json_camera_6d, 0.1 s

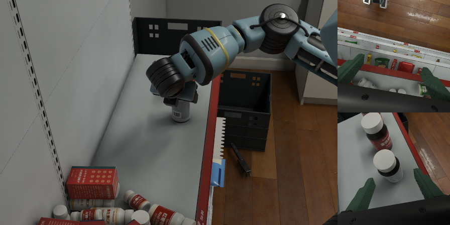R 32 -46 1160, 19 17 97, 95 20 -22, 76. L 189 299 545, 3 78 62, -15 62 -77, 110. Camera 806, -3 -78 -62
{"right": {"position": [0.032, -0.046, 1.160], "rotation": [0.231, -0.965, 0.124, 0.954, 0.199, -0.223], "gripper": 0.076}, "left": {"position": [0.189, 0.299, 0.545], "rotation": [0.988, 0.072, -0.134, -0.149, 0.621, -0.769], "gripper": 0.110}}

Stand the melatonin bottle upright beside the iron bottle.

{"right": {"position": [0.054, -0.052, 1.123], "rotation": [0.382, -0.897, 0.223, 0.911, 0.326, -0.252], "gripper": 0.076}, "left": {"position": [0.189, 0.298, 0.544], "rotation": [0.988, 0.073, -0.133, -0.149, 0.621, -0.769], "gripper": 0.110}}
